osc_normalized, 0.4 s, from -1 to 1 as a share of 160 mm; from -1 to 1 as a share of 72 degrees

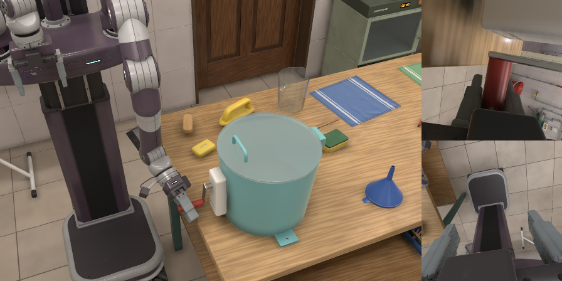R 285 -73 1246, 0 0 -100, 0 -100 0, 94. L 516 231 850, 80 26 -54, 56 0 83, 27. Camera 1348 -15 1896, -71 26 -66, 36 93 -1

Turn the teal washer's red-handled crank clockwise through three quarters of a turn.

[-0.001, 0.002, 0.000, 0.000, 0.000, 0.000, -1.00, -0.278, -0.005, 0.220, 0.000, 0.000, 0.000, 0.48]
